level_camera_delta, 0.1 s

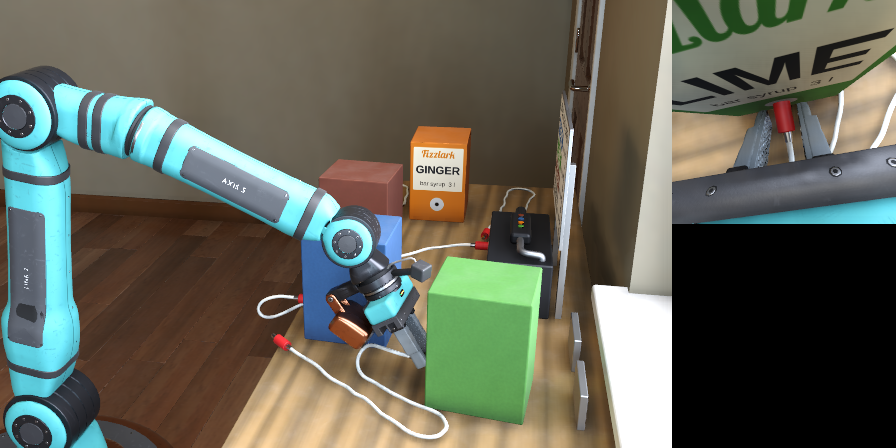R 126 663 1095, 50 85 -18, -34 0 -94, 28. Base. Camera 717, -1 37 93, 100 2 0

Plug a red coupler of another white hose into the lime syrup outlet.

R501500500500500500505 B500500500
